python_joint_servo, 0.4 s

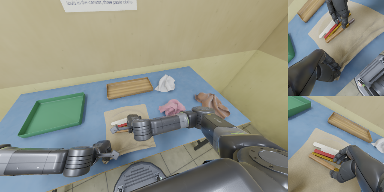R joints 47 28 -81 128 13 -94 97, 343 -12 47, 1 22 -98, 100 -9 -1, 26, tips 15 26 124, 21 67 126, 4 68 126, -13 68 122, -28 69 110. L joints 72 45 -113 143 31 -79 97, 230 115 25, -29 0 -96, -94 20 28, 0, tips 14 -39 125, 22 -50 126, 4 -46 125, -13 -47 122, -28 -49 109. Torso joints 311. Base. Camera 82 -21 600, 64 -19 -74, -27 -96 1
right.servo_j([0.829, 0.490, -1.421, 2.235, 0.231, -1.643, 1.688])
right.gripper.move(0.026)
right.move_thumb(0.015, 0.026, 0.124)
right.move_index(0.021, 0.067, 0.126)
right.move_middle(0.004, 0.068, 0.126)
right.move_ring(-0.013, 0.068, 0.122)
right.move_little(-0.028, 0.069, 0.110)
left.servo_j([1.263, 0.789, -1.968, 2.494, 0.543, -1.376, 1.696])
left.gripper.move(0.000)
left.move_thumb(0.014, -0.039, 0.125)
left.move_index(0.022, -0.050, 0.126)
left.move_middle(0.004, -0.046, 0.125)
left.move_ring(-0.013, -0.047, 0.122)
left.move_little(-0.028, -0.049, 0.109)
torso.move(0.311)
base.move(0.000, 0.000, 0.000)

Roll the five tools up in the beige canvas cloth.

right.servo_j([0.824, 0.475, -1.429, 2.223, 0.204, -1.651, 1.699])
right.move_index(0.021, 0.068, 0.126)
right.move_ring(-0.012, 0.067, 0.121)
left.move_thumb(0.016, -0.049, 0.121)
left.move_index(0.020, -0.043, 0.122)
left.move_middle(0.004, -0.044, 0.123)
